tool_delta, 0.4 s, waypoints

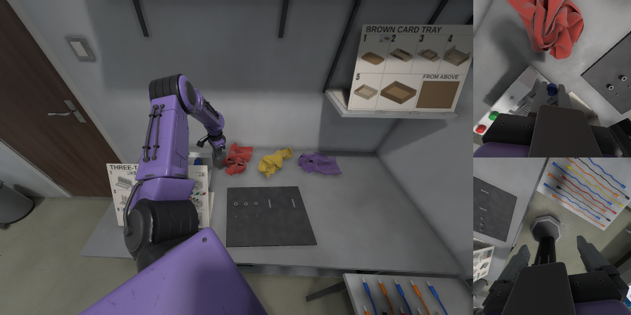R 371 290 -5, 0 100 0, 60 0 -80, 94. L -99 628 634, 0 100 0, 54 -1 -84, 21. Base. Head 53 45. Camera 782, 0 71 70, 100 0 0

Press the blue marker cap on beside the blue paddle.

R500500500 L455425498501500433490 B500500500
